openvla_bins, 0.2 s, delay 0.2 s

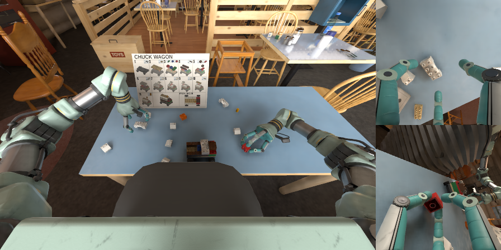R 279 97 582, -82 56 -11, -57 -82 3, 27, tips 0 -24 147, 13 7 144, -22 13 147. L -266 -16 640, 0 62 79, -16 78 -61, 92, tips 0 54 146, 46 -27 147, -47 -27 147. Base. Head 0 52. Camera 1277, 0 -62 -79

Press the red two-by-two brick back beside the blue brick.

127 129 129 128 128 128 21 128 128 128 128 128 128 128 128 128 128 128 128 128 128 128 166 128 128 128 128 128 128 128 128 128 128 128 128 128 128
